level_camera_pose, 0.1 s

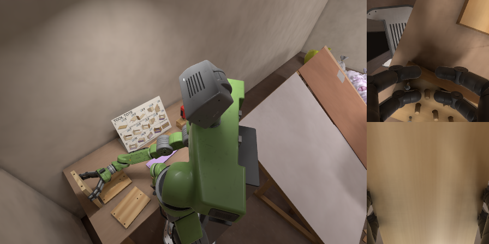R -517 974 376, -69 -3 -72, 72 0 -69, 126, tips 18 -76 144, 18 76 144, -18 76 145, -18 -76 144. L -103 1120 438, 0 100 0, -94 0 33, 16, tips 18 16 131, 18 -16 130, -18 -16 131, -18 16 130. Base. Camera 1158, 3 74 68, 100 -3 0
R371743344431497428572500431126t500500500i500500500m500500500r500500500 L474780359500600500406500533016t500500500i500500500m500500500r500500500 B500500500

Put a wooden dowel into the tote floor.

R371744344431498428572500431121t500522506i500468507m500461508r500541508
